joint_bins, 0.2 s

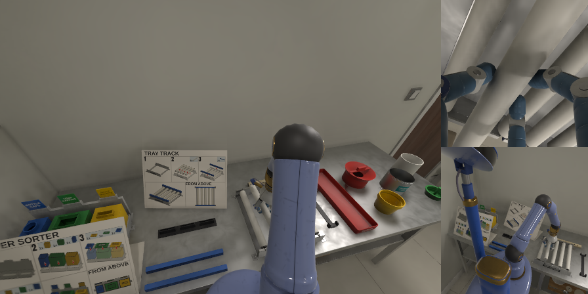R joints 20 35 -6 113 7 33 56, 446 -181 98, 0 1 -100, 5 -100 -1, 32, tips 0 -29 146, 17 13 144, -17 13 144. Torso joints 589. Base. Camera 25 131 827, 77 -18 -61, -23 -97 0

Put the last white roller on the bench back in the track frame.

130 139 128 120 131 126 130 31 128 128 128 128 128 128 128 128 128 128 128 128 128
